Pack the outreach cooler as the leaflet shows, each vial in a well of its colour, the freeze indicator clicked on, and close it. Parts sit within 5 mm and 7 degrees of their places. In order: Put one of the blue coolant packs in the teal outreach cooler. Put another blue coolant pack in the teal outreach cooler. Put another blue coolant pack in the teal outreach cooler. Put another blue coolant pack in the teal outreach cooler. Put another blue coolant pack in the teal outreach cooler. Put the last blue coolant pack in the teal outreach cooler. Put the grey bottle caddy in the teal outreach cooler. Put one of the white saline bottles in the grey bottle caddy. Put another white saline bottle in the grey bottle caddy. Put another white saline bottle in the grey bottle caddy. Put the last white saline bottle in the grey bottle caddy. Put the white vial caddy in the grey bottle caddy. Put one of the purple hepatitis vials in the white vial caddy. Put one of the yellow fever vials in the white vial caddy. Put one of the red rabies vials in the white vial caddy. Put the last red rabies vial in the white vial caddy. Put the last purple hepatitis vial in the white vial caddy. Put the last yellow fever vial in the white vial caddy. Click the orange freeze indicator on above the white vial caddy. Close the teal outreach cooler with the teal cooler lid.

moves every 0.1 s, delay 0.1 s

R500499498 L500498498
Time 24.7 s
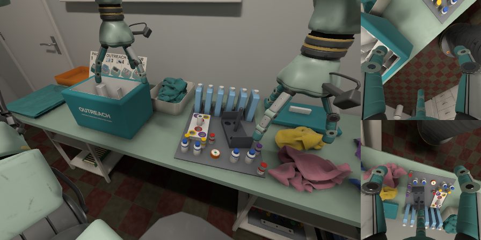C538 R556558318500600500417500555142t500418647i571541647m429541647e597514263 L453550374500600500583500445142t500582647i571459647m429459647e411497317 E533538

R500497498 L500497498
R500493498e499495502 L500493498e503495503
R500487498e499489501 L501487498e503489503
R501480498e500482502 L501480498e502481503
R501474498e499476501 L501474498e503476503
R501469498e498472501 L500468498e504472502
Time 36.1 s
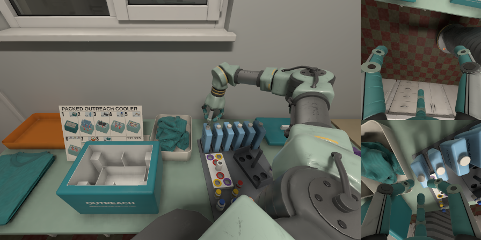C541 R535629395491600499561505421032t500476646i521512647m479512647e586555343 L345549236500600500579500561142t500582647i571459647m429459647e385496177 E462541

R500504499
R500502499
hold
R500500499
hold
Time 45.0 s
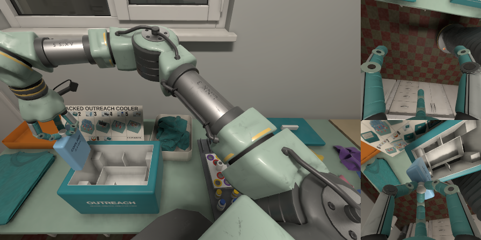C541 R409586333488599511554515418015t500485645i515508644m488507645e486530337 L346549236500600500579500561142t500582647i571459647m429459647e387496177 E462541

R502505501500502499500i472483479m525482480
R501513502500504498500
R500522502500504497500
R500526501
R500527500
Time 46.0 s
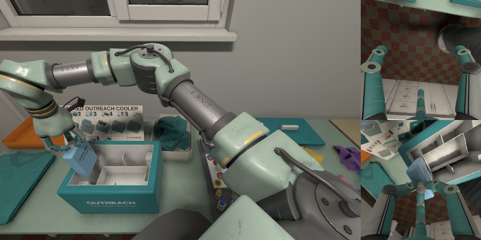C541 R408601334492599511552514415015t500484646i515508644m488506645e483539337 L346549236500600500579500561142t500582647i571459647m429459647e387496177 E462541

R501508498498500501500
R501508502497500501500
R502506505497500500500
R502502503498500500500
hold
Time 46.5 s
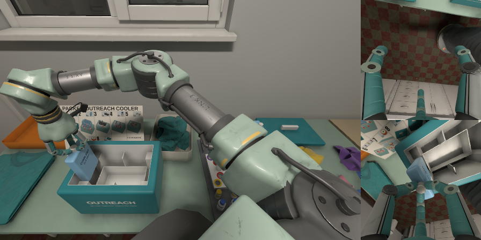C541 R408606334491599508552512415015t500484646i515508644m488506645e483543338 L346549236500600500579500561142t500582647i571459647m429459647e387496177 E462541

hold
hold
hold
R502504502499500500500
R501512505497500500500
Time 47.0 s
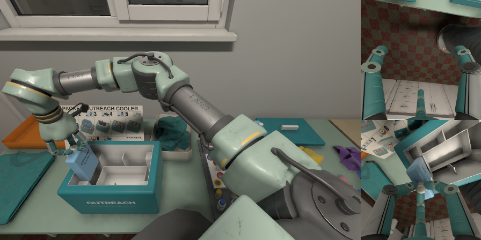C541 R407606334491599508552511415015t500484646i515508644m488506645e483543338 L346549235500600500579500561142t500582647i571459647m429459647e387496177 E462541

R501521507496500500500
R501526507496500501500
R502530505497500501500
R503532502
R504533500499500502500
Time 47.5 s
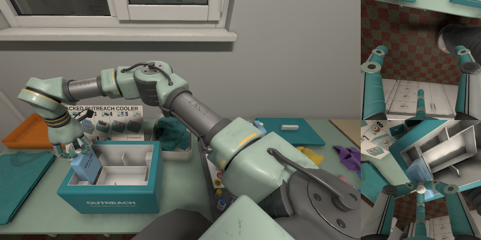C541 R407615336491600503552507415015t500484646i515508644m488506645e483550339 L346549236500600500579500561142t500582647i571459647m429459647e387496177 E462541

R504533499
R503531500
R503528500
R502522500
R502515499
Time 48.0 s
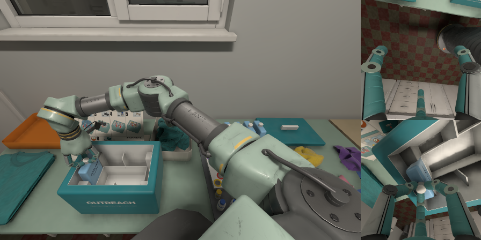C541 R407630337489599502552507415015t500484646i515508644m488506645e484560340 L346549235500600500579500561142t500582647i571459647m429459647e387496177 E462541

R502509499
R503505499t499517491i478487485m519486486
Rt500506497i492495496m507495496
R504500500t500499500i501500500m499500500
Rt500499500i502501500m499501500
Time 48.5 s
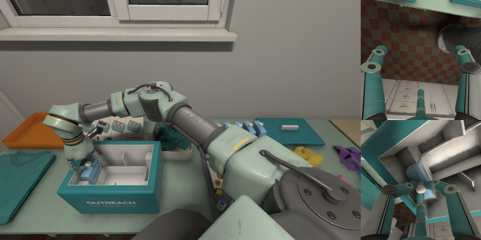C541 R408635336489599502552507415017t500483646i515508645m487506645e484563340 L346549236500600500579500561142t500582647i571459647m429459647e387496177 E462541

R504498500t500498500i503502500m498502500
Rt500498499i503502500m499502499
Rt500498499i501501500m499501499
Ri499500500
hold
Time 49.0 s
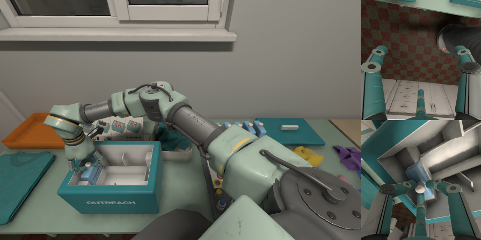C541 R408635337489599502552507415024t500479646i518510645m483509645e484563340 L346549236500600500579500561142t500582647i571459647m429459647e387496177 E462541

R503496500
R504492500
R504484500m501500500
R503477500
R504471500t500499500i501501500m499501500
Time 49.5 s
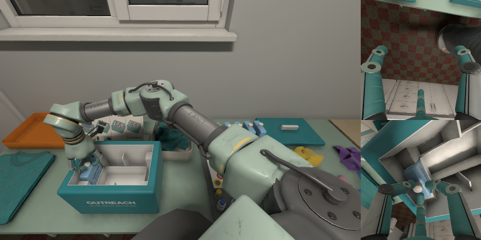C541 R409632337489599502551507415024t500479645i517509645m483509645e485561341 L346549236500600500579500561142t500582647i571459647m429459647e387496177 E462541

R506469501t500498501i503502501m497502501
R516470505t500497501m496503501
R527474510500499500500i503502501m497502501
R543484518
R555493523500498500500i501501501
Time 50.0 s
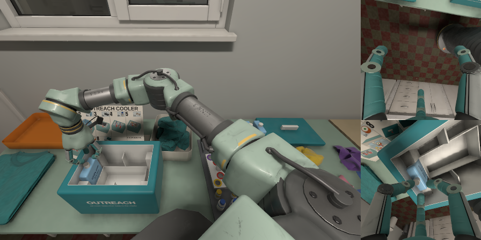C541 R412622338489599502552507415030t500476646i520511646m480511646e489554344 L346549236500600500579500561142t500582647i571459647m429459647e387496178 E462541

R564501527i501501501
R567503528
R567504527499498499500
R567504527
R567505527
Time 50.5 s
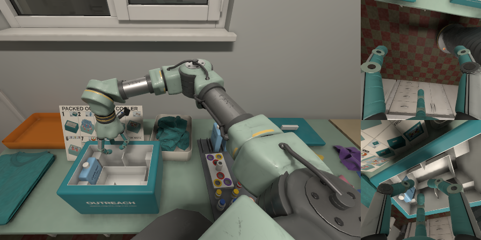C541 R436621348489599502553508416032t500476646i521512647m479512646e513553354 L346549236500600500579500561142t500582647i571459647m429459647e386496177 E462541

R567505528500498500500
R567504528
R568504528500498500500
R568503528500498499500
R568502528
